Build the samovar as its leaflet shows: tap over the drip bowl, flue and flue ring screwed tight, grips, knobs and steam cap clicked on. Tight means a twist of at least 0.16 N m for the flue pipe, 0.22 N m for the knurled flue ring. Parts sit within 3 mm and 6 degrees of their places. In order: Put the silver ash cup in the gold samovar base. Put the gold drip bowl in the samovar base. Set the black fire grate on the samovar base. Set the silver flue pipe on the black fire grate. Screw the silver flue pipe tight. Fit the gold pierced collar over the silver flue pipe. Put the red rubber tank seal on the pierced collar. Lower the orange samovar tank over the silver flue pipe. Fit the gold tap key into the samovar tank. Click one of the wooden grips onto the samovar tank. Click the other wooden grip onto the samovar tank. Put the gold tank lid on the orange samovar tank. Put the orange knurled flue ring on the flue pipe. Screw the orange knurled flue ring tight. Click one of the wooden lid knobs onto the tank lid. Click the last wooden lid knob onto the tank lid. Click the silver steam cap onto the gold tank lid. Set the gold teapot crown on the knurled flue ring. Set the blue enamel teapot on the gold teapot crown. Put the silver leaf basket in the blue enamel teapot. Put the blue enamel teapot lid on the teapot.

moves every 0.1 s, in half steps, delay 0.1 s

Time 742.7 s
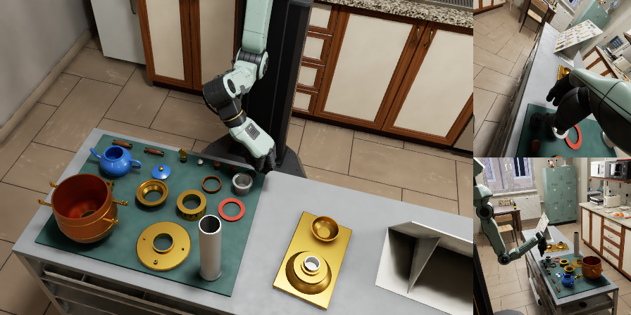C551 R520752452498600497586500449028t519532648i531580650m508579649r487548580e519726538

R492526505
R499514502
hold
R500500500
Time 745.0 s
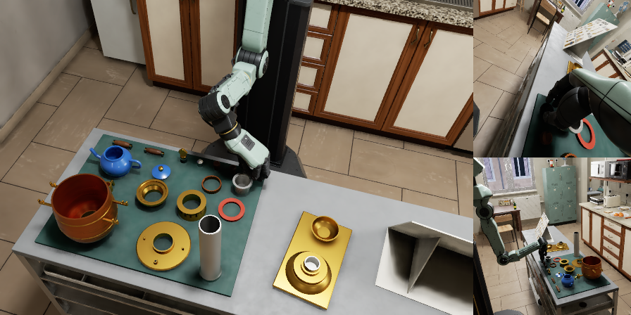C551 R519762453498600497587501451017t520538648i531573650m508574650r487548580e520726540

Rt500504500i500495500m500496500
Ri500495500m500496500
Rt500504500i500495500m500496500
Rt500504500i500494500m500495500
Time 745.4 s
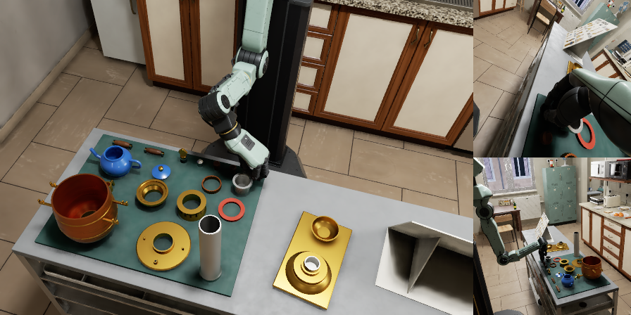C551 R519762453498600497587501451008t520541649i531567650m508569650r487548580e520726540

Rt500499500m500495500
Rt500501500i500498500m500500499
Rt500506499i499498499m500499499r500500499
Rt501511497i499497498m500498498r500500496
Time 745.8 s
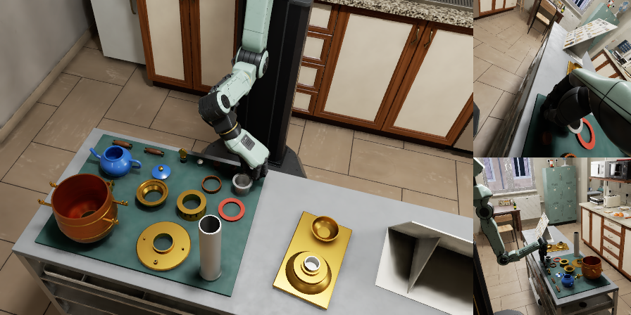C551 R519762453498600497587501451005t520541649i531564651m508566650r487548580e520726540

Rt501512497i499496498m500496499
Rr500500496
Rt501510497i499494498m499495498r500500497
Rr500500497
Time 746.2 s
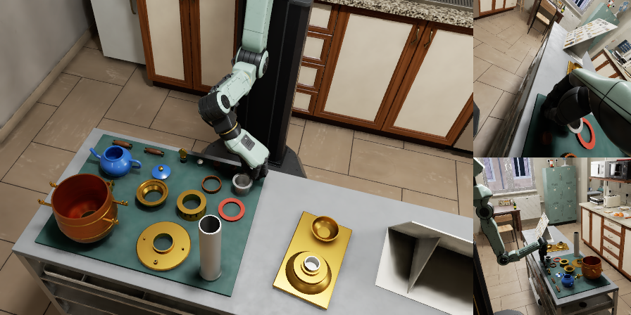C551 R519762453498600497587501451002t520544649i531564650m508567650r487549575e520726540

Rr500501497
hold
Ri498496499m500495498r500501497
R500490500
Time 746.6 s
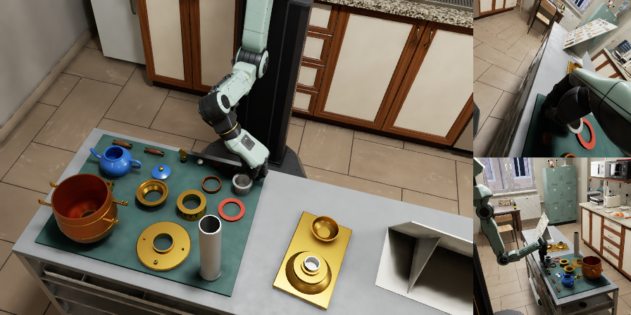C551 R519762453498600497587501451001t520544648i531562650m508566650r487549572e520726540

R503472499r500501497
R506454496500502500500
R509440493500508500500
R513438482500516500500t500509497r500501499
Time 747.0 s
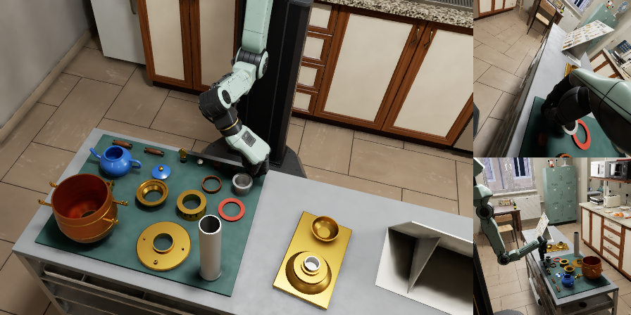C551 R520755452497600497587501450001t520545648i531563650m508566650r487551568e520726538

R521448467500526500500
R528458459500532500500
R533462459500534500500
R529470457498536499500
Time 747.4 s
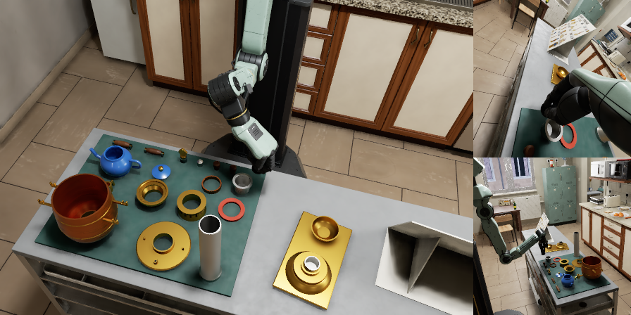C551 R525744445497600498574501433001t520544648i531563650m508566650r487551568e520725534

R523482451498536499500
R520492448498534499500
R520496448498534499500
R520496448498536499500
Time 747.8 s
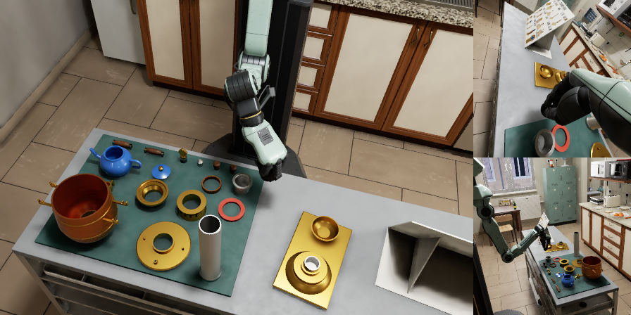C551 R530741436496600499556501417001t520544648i531563650m508566650r487551568e522724531

R520498448498536499500
R521498450497534501500
R525496452499534502500
R525496450500536500500
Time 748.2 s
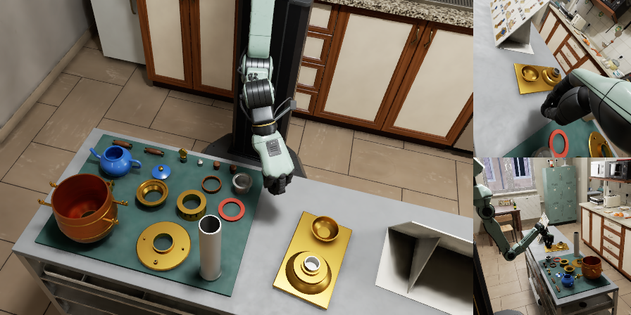C551 R535740423496600500529501404001t520545648i531563650m508566650r487551568e525722524

R524494449498536499500
R523496451497534501500
R524494449499534502500
R524494447499534502500
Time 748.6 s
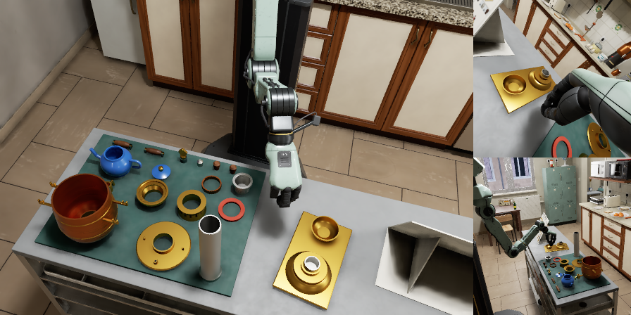C551 R541739412496600501502501400001t520545648i531563650m508566650r487551568e530719515

R524494447497534501500
R524494449497536501500
R524494449500536500500
R524496449500534500500
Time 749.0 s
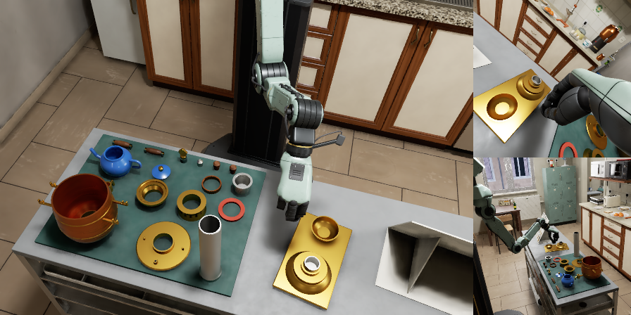C551 R546737402496600502478501403001t520545648i531563650m508566650r487551568e534715508

R522496448499534502500
R519498449499534502500
R519498449498536499500
R520498452498534499500
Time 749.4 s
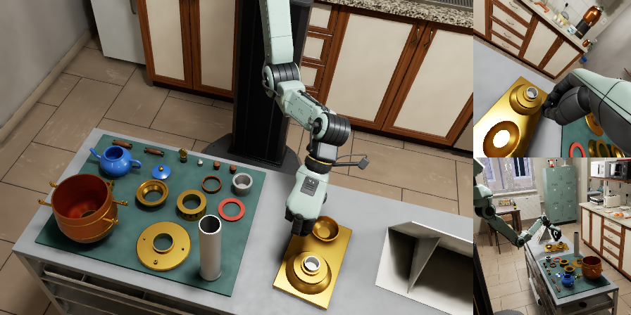C551 R552737389497600503450501414001t520545648i531563650m508566650r487551568e543705493

R522500453499532502500
R520508454499530502500
R517522460500526500500
R513534466500522500500
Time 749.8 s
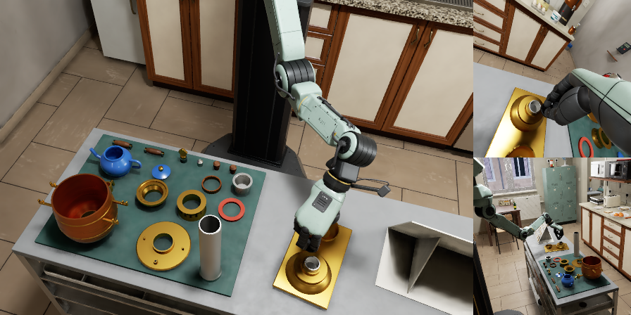C551 R557738378498600504430501429001t520545648i531563650m508566650r487551568e549692481

R508534479498514499500
R502528494
R499518502
hold
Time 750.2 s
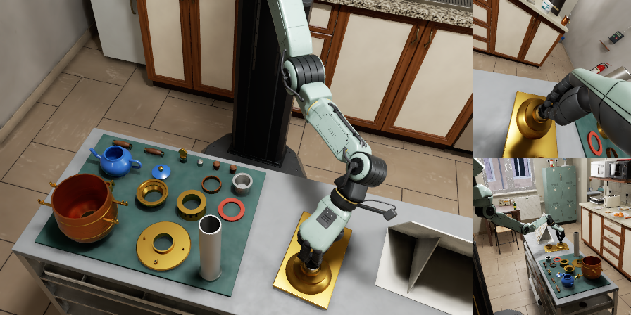C551 R559745374498600504424501435001t520545648i531563650m508566650r487551568e551688478

hold
hold
R501502498
R499502497
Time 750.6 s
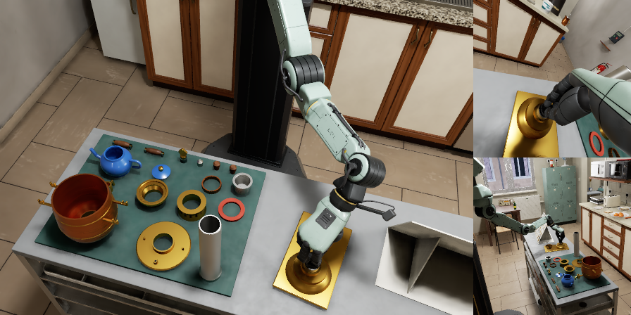C551 R559746374498600503424501435001t520545648i531563650m508566650r487551568e551688478

R499504497
R499506497
R499504497
R498504499
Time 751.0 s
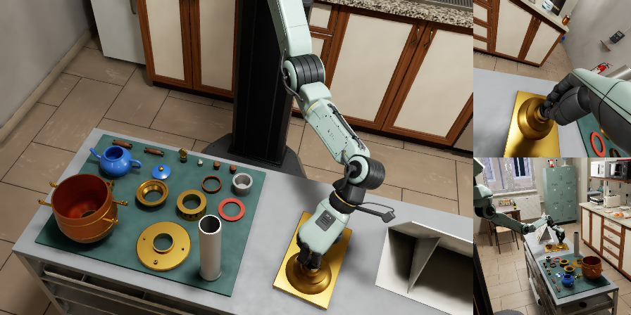C551 R558747374498600503424501435001t520545648i531563650m508566650r487551568e551687478

R498506499
R497508501
R499504502
R499502502
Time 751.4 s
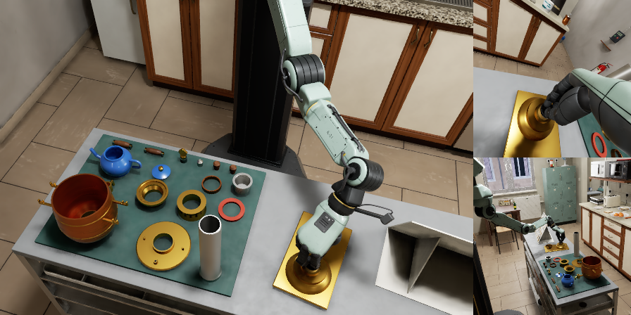C551 R558748374498600503424501435001t520545648i531563650m508566650r487551568e551687477

Rt499508497m500494497
hold
hold
R501502503
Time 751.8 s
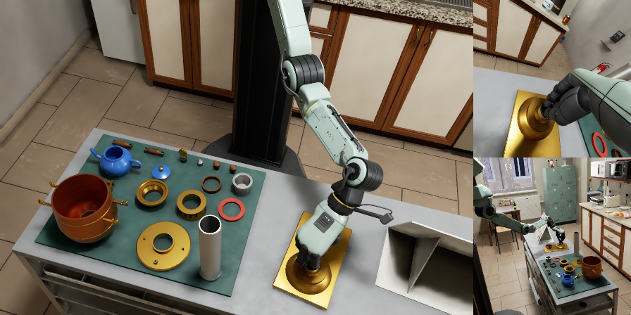C551 R558748374498600503424501435001t519544648i531562650m508566649r487551568e551687478

hold
hold
hold
Rt500507498i499497499m500496498
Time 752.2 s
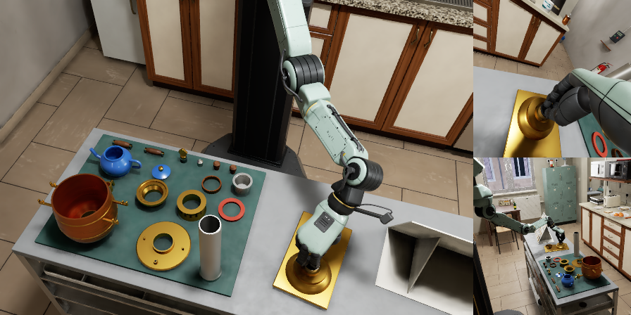C551 R558749374498600503424501435001t519544648i530562650m508566649r487551568e551688478

Rt500502500i500499500m500499500
Rt500499500i500501500m500501500
hold
Rt500499500i500501500m500501500
Rt500499500i500502500m500501500
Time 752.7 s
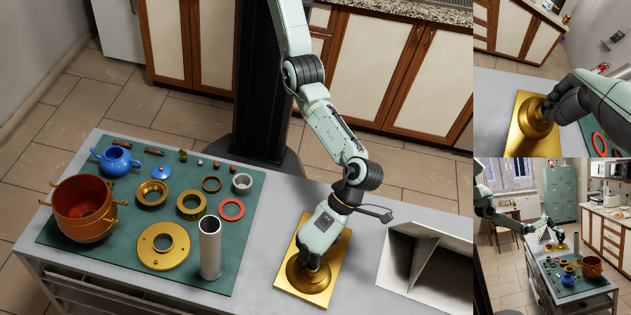C551 R558749374498600503424501435004t519542648i531563650m508567650r487551568e551688478

Rt500497500i500504500m500503500
Rt500493500i500509500m500508500r500499503
Rt500490500i500515500m500512500r500498507
Rt500493500i500516499m500509500r500497508
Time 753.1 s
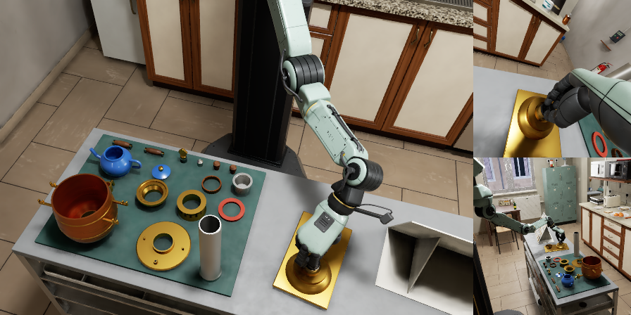C551 R558749374498600503424501435019t519536649i531572650m508575650r487550571e551688478

Rt500497500i499514498m500504500r500498508
Rt500501500i500504500
R499498502t500498500m500502500r500500503
R499486502t500494500i501501501m500505500
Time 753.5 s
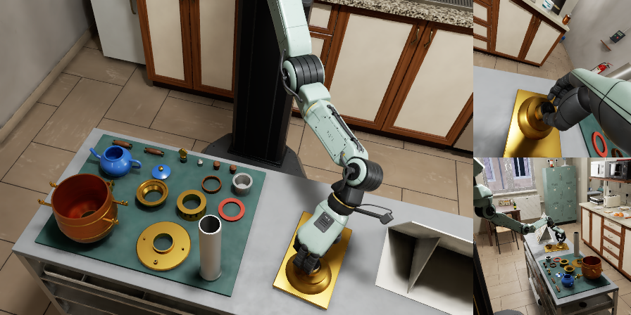C551 R558749374498600503424501435030t519533649i530584649m508580650r487548578e551688478

R497472501500498500500m500506500r500500501
R493452502500492500500
R487440506500484500500
R481434506500478500500
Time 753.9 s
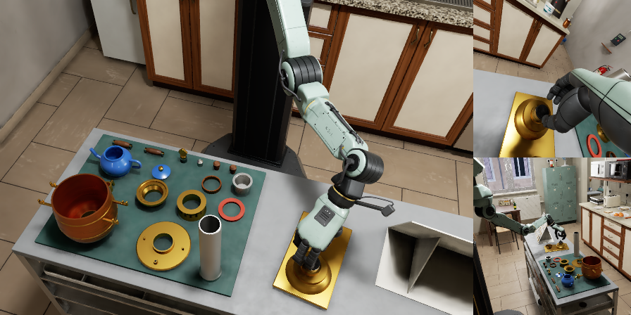C551 R557739375498600503429500430039t519527648i531585650m508586650r487548580e549691480

R478440507502476501500
R484454503502482501500
R493476502500490500500
R497490501500494500500
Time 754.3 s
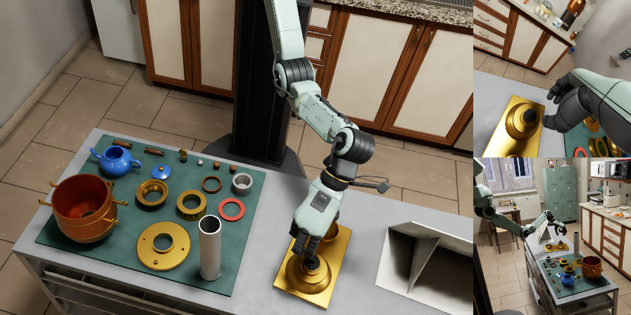C551 R553729376498600502439500421040t519527648i531585650m508586650r487548580e546693482

hold
hold
R487488499500494500500t500498500i500502500m500501500
R476474502500484500500t500494500i500505500m500505500
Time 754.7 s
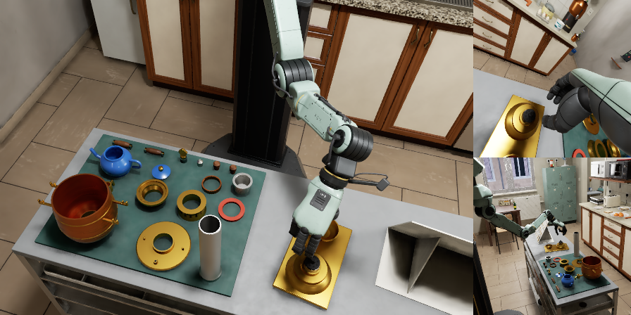C551 R552728376497600503441501419040t519527648i531586650m508586650r487548580e545694482

R464462504500476500500t500491500i500509500m500508500
R456454505500468500500t501489500i500510500m500510500
R451450505500466500500t501489500i500511500m500511500
R453450506500466500500t500491500i500509500m500509500
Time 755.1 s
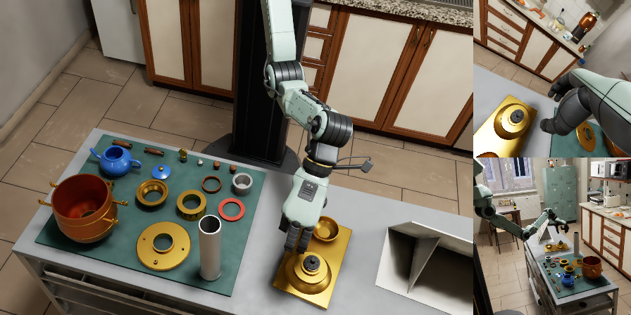C551 R544719377496600502458500409060t519517649i531595650m508595650r487548580e540696483

R451450505501466498500
R449448504503466499500
R449450500500464500500t500499500
R451458499500464500500
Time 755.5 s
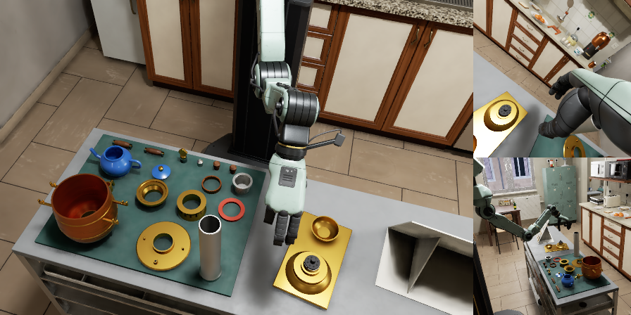C551 R533708378496600501484500401074t519510649i531603650m508602650r487548580e531695481

R453470495500466500500
R453478493501466498500
R453484495501466498500
R452484497500466500500
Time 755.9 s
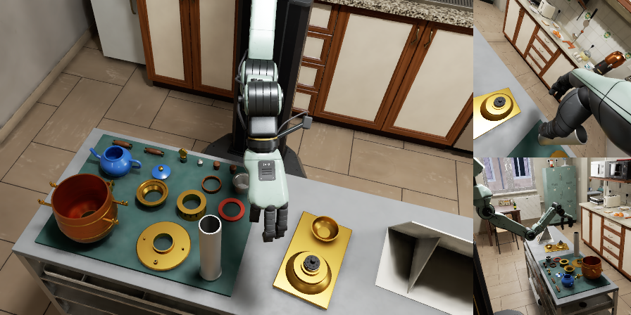C551 R521701377496600500515500401074t519509649i531603650m508603650r487548580e518690476

R451486499500466500500
R449488498501466498500
R450488496501466498500
R453484495500466500500
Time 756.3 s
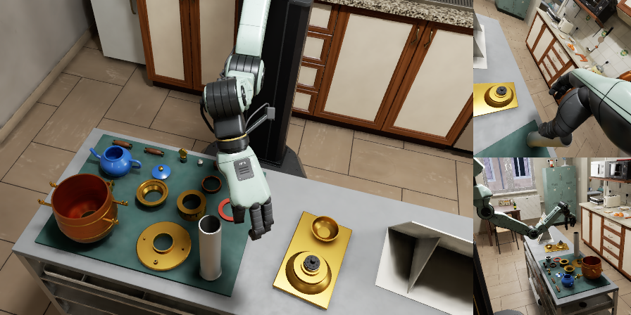C551 R511699376496600499538501407074t519509649i531603650m508603650r487548580e511686474

R453484495500466500500
R451488494500466500500
R450492496500466500500
R449500498500468500500
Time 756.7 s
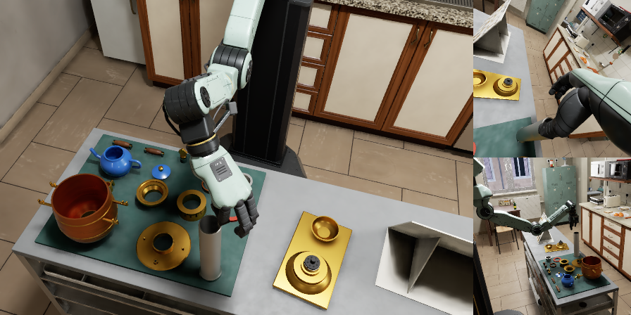C551 R498696374496600498564501423074t519509649i531603650m508603650r487548580e499673469

R452518497500470500500
R459532495500474500500
R475534497500484500500
R496526500
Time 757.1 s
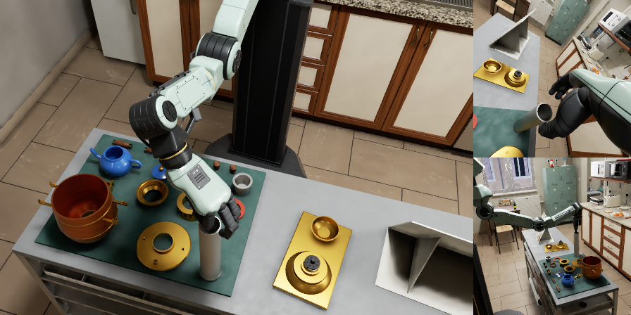C551 R490700373497600498577501436074t519509649i531603650m508603650r487548580e494665466

R502514501
hold
hold
hold
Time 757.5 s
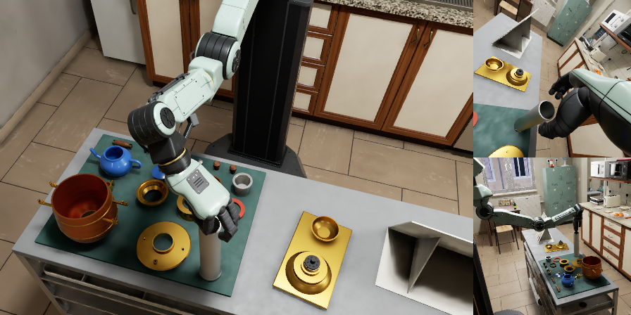C551 R490703374497600497578501437074t519509649i531603650m508603650r487548580e493665467

R500506500
R502514501
R501520503
R501524503
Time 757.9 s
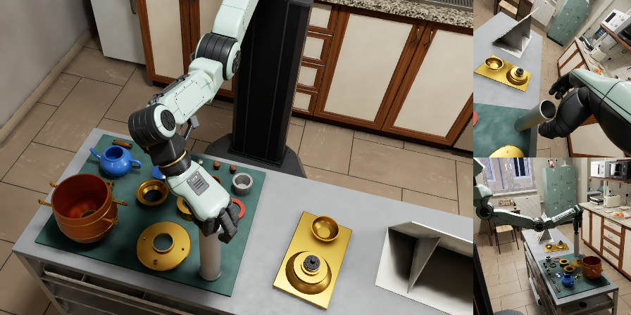C551 R490705374497600498578501437074t519509649i531603650m508603650r487548580e493666467

R499528502
R498528499
R498520499
R500512500
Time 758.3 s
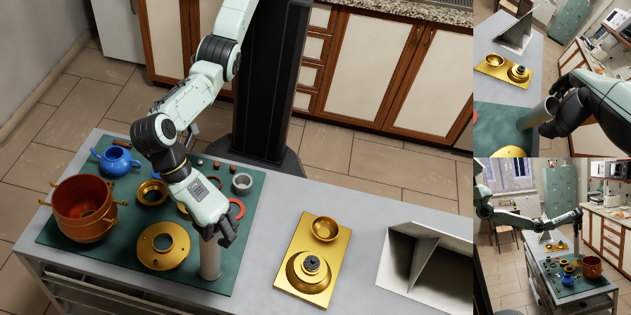C551 R490712374497600498578501437074t519509649i531603650m508603650r487548580e494668468

hold
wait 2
Rt500504500i500496500m500497500
Rt500506500i500494500m500495500
hold
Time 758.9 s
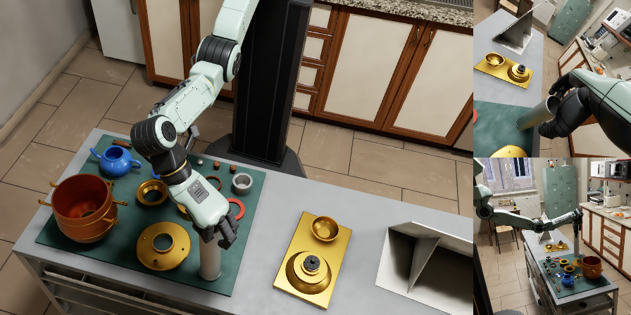C551 R490712374497600498578501437073t519510649i531602650m508602650r487548580e494669468

Rt500505500i500495500m500495500
Rt500504500i500495500m500495500
Rt500504500i500495500m500495500
Rt500504500i500495500m500495500
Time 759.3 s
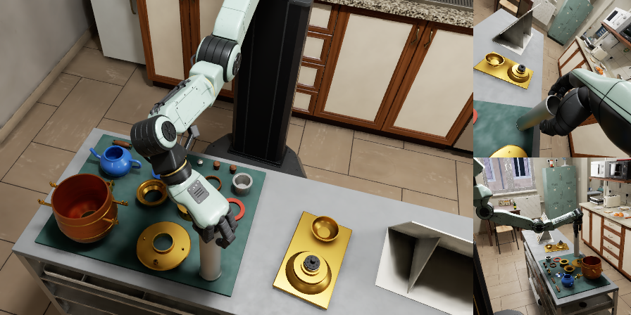C551 R490712374497600498578501437060t519517649i531595650m508595650r487548580e494669468

Rt500504500i500495500m500495500
Rt500504500i500495500m500495500
Rt500504500i500501500m500495500
Rt500504500m500495500
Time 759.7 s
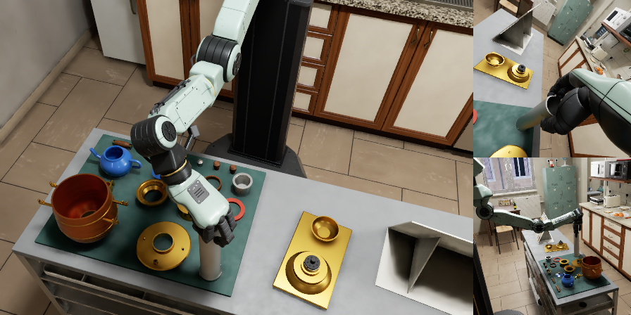C551 R490712374497600497578501437048t519521649i531588650m508589650r487548580e494669468

Rt500503500i499498500m500499500
Rt501510498i499493499m500496498r500501498
Rt501517496i499489498m500492497r500500496
Rt501519496i499490498m500490497
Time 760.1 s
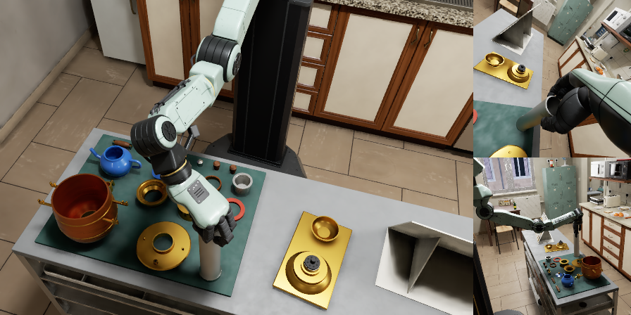C551 R490712374497600498578501437045t520524648i531588650m508588650r487549578e494669468

Rt501519496i499489498m500489497r500500497
Rr500500497
Rr500500497
Rr500501497
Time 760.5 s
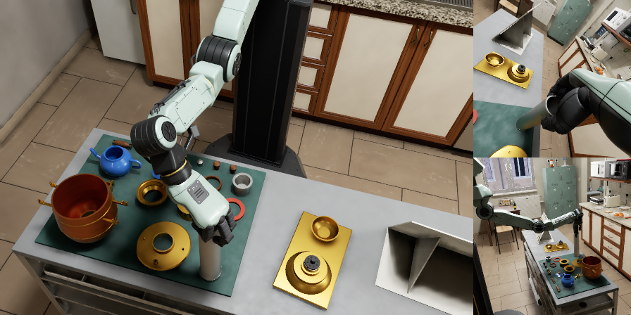C551 R490712374497600497578501437044t520524648i531587649m508587649r487549575e494669468

R500492500r500501497
R501478498
R505460498r500501497
R513446501
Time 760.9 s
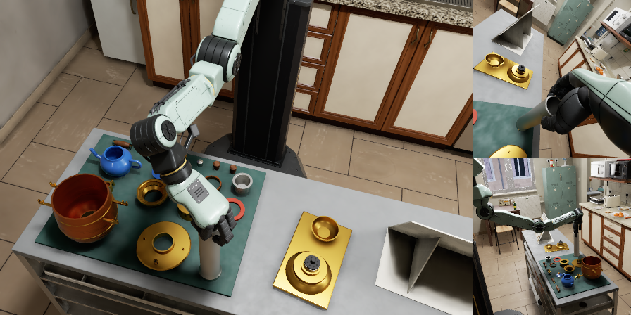C551 R490711373497600498577501437044t520524648i531587649m508587649r487549571e494668468

R525440503
R536442501r500501498
R543448499
R541450498
